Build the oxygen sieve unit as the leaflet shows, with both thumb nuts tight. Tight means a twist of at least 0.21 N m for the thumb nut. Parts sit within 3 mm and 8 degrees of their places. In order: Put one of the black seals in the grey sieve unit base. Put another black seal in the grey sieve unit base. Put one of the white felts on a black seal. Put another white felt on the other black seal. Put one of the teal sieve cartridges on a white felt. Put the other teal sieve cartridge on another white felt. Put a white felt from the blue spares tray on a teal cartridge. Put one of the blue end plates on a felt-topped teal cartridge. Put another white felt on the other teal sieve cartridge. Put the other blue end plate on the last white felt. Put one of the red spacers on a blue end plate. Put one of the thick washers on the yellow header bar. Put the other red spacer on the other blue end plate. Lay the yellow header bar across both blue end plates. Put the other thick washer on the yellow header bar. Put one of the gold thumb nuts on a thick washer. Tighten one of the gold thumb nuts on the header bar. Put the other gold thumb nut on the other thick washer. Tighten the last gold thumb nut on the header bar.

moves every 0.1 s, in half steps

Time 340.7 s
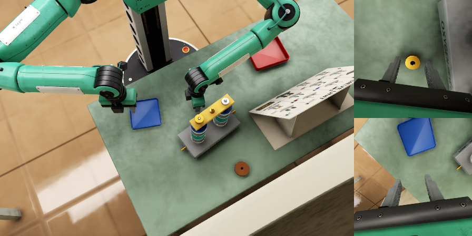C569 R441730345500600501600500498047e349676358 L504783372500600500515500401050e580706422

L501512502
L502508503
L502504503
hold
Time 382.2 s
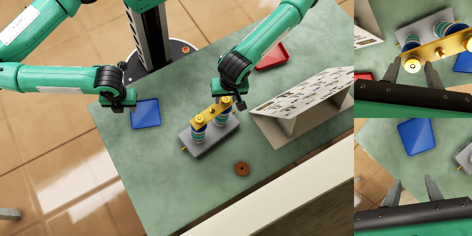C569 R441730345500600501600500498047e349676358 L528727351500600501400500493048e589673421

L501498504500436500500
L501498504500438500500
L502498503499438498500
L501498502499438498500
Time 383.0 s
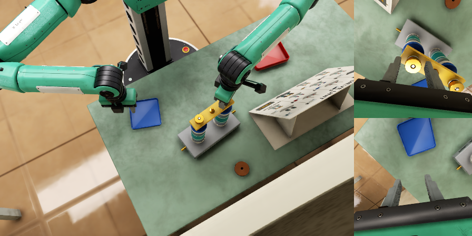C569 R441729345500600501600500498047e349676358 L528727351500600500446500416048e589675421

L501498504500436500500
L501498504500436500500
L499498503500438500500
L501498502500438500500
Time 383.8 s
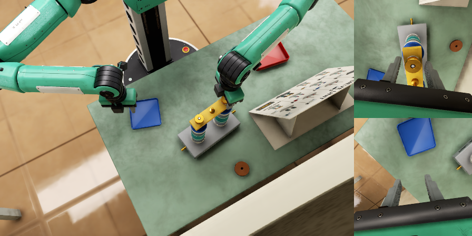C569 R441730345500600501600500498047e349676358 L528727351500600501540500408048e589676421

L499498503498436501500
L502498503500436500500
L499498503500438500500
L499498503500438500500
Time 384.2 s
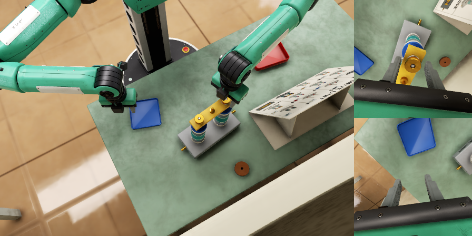C569 R441730345500600501600500498047e349676358 L528727350500600500577500436048e589677421

L501498504500438500500
L502498503500436500500
L502498503500446500500
L499498503500470500500
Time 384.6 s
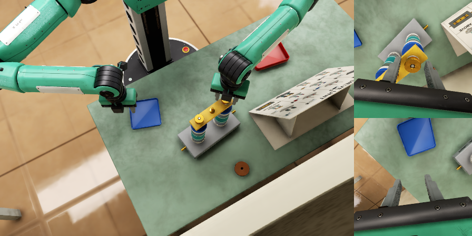C569 R441729345500600501600500498047e349676358 L528727351500600500595500470048e589677421

hold
hold
hold
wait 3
L501498504500500500494
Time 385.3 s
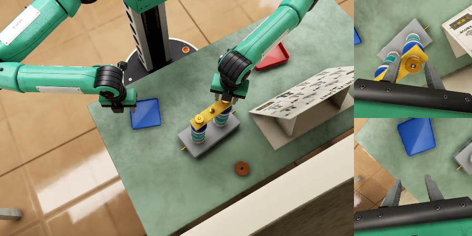C569 R441730345500600501600500498047e349676358 L528727351500600500597500474048e589677421

hold
L501498502500500500494
L501498502
L499500503500500500494
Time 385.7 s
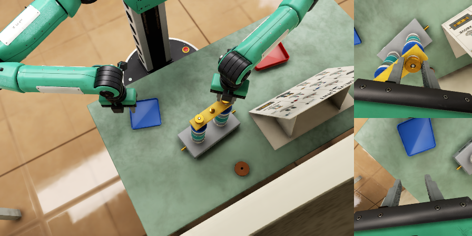C569 R441730345500600501600500498047e349676358 L528727351500600501597500474032e589677421

hold
L501500504500500500494
hold
L501498504
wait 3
L501498502
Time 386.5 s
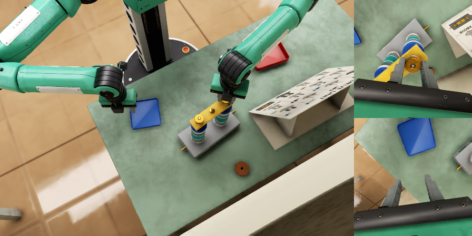C569 R441730345500600501600500498047e349676358 L528727351500600501597500474031e589677421

hold
hold
hold
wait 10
L499498503498512501500
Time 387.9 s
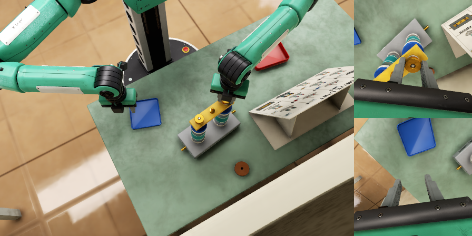C569 R441729345500600501600500498047e349676358 L528727351500600501597500474031e589677421

L499498503498544501500
L499498503500570500500
L501498504500580500500
L501498504500582500500
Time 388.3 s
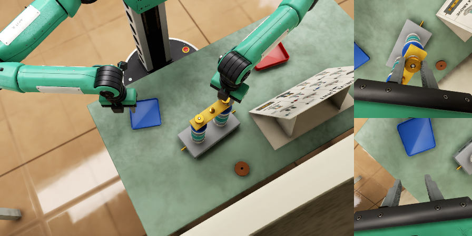C569 R441729345500600501600500498047e349676358 L528727351500600501582500442031e589676421

L499498503500582500500
L499498503500582500500
L499498503498582501500
L501498504500582500500
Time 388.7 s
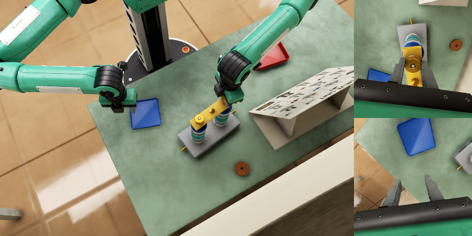C569 R441729345500600501600500498047e349676358 L528727351500600500527500404031e589676421

L501498504500580500500
L502498503500580500500
L501498502501582502500
L501498502501582502500
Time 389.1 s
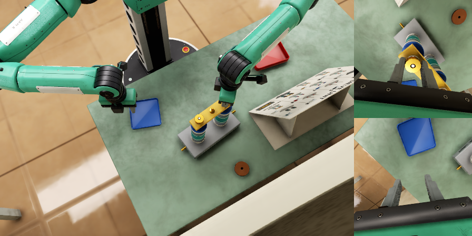C569 R441729345500600501600500498047e349676358 L528727351500600500469500405031e589675421

L501498502500582500500
L502498503500582500500
L502498503500582500500
L502498503500582500500
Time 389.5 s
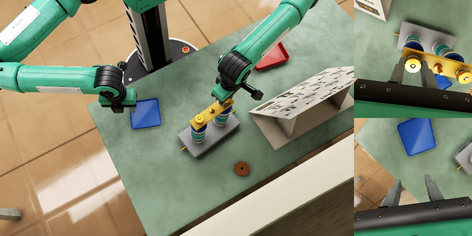C569 R441730345500600501600500498047e349676358 L528727351500600501420500439031e590674421

L501498502500582500500
L501498502500580500500
L499498503498580501500
L499498503498582501500
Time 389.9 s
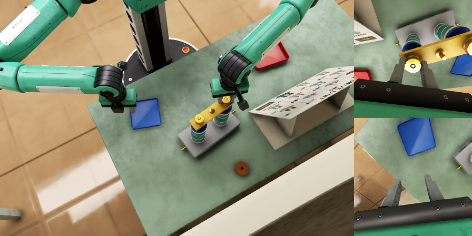C569 R441729345500600501600500498047e349676358 L528727351500600501401500487031e590673421

L502498503500570500500
L502498503500538500500
L502498503500512500500
hold
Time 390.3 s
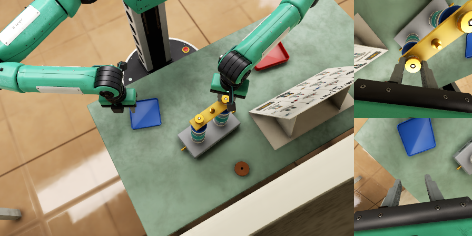C569 R441730345500600501600500498047e349676358 L528727351500600500403500526031e590673421

hold
L502498503500500500517
hold
hold
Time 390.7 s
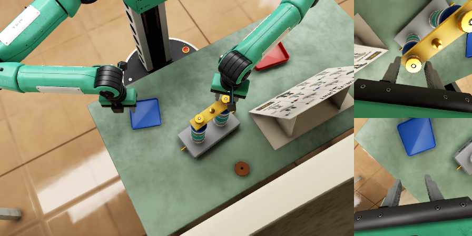C569 R441729345500600501600500498047e349676358 L529727351500600500404500526048e590673421

L499498503
hold
hold
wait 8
L499498503500490500500
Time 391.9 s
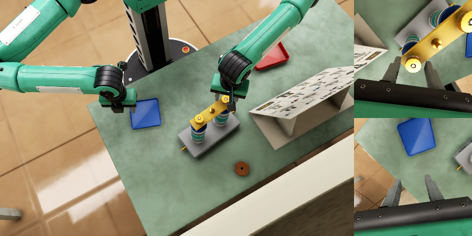C569 R441730345500600501600500498047e349676358 L528727351500600500404500526048e590673421

L499498503500466500500
L499498503500446500500
L501498502500438500500
L502498503500436500500
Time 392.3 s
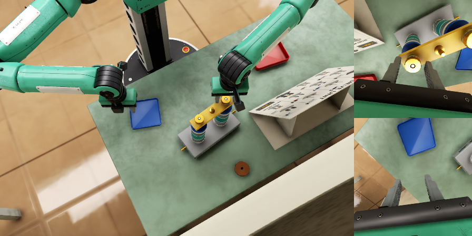C569 R441730345500600501600500498047e349676358 L528727351500600501400500493048e589673421

L502498503500436500500
L501498504500438500500
L499498503499438498500
L499498503497438499500
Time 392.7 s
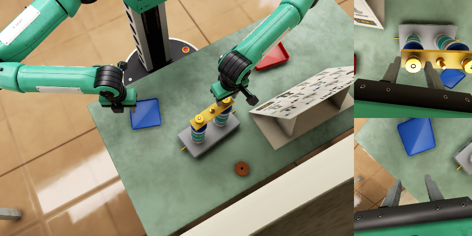C569 R441729345500600501600500498047e349676358 L528727351500600501414501449048e589674421

L499498503498436501500
L499498503500436500500
L499498503500438500500
L501498502500438500500
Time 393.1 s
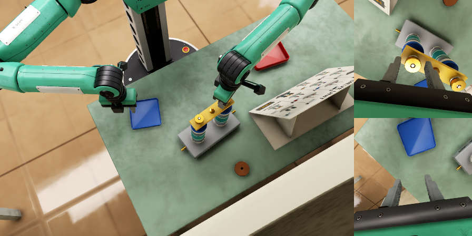C569 R441729345500600501600500498047e349676358 L528727351500600500441500419048e589674421

L502500503500436500500
L502500503500436500500
L499498503500438500500
L501496502500438500500
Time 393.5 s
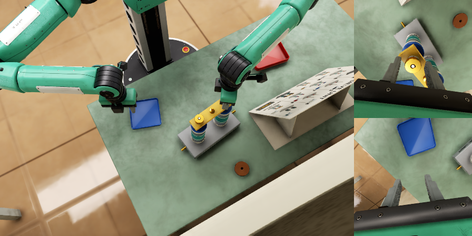C569 R441730345500600501600500498047e349676358 L528727351500600501489501401048e589675421

L499498503498436501500
L501498504497436499500
L501498504499438498500
L501498502500438500500
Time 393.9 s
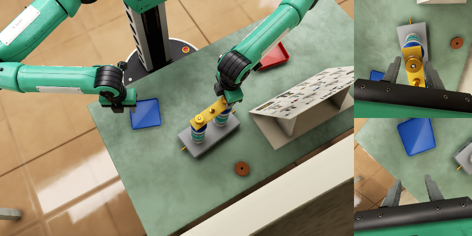C569 R441729345500600501600500498047e349676358 L528727351500600500535500406048e589676421

L501498502500436500500
L502498503500436500500
L501498504500438500500
L501498504500438500500
